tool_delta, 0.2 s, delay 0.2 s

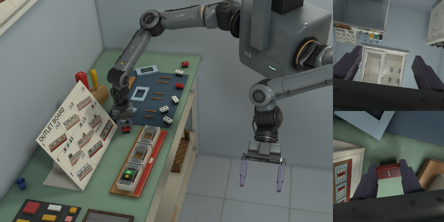R -290 1370 1630, 0 100 1, 98 0 17, 42. L 204 983 879, -22 50 -84, 97 0 -26, 94. Base. Camera 1403, -4 62 78, 100 7 0

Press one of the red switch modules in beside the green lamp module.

R500499487500500500490 B500500500
